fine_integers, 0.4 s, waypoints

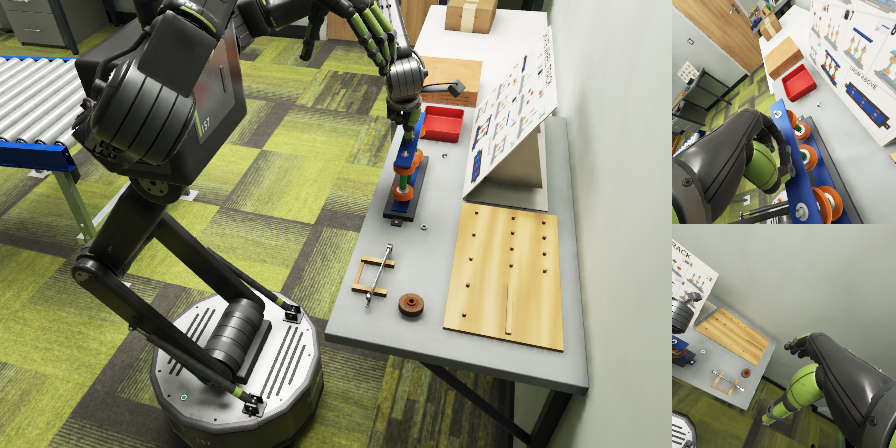R 405 -136 1281, 0 0 -100, 100 0 0, 96, tips 15 -12 123, 21 106 124, 4 106 125, -13 107 122, -28 104 102. L 455 208 945, 0 0 -100, 11 -99 0, 1, tips 18 -34 105, 19 -57 106, 6 -43 69, -10 -40 62, -21 -40 56. Base. Camera 595 -816 1599, -22 71 -67, 96 27 -3
40550,-13572,128120,-22205,-22180,16,9600,1496,-1197,12309,2111,10565,12424,395,10618,12530,-1254,10668,12163,-2815,10435,10223,45485,20847,94459,-31347,-1666,7,119,1820,-3404,10521,1866,-5738,10643,637,-4308,6940,-955,-4000,6199,-2073,-3966,5579,0,0,0

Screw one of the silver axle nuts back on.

40467,-13554,128151,-22214,-22190,24,9600,1493,-1193,12310,2112,10562,12425,393,10616,12531,-1256,10666,12164,-2816,10434,10224,45692,21010,94487,-29019,12134,-41,0,1815,-4133,10316,1960,-5175,10414,652,-4309,6533,-950,-3998,5798,-2055,-3982,5291,-3,4,2
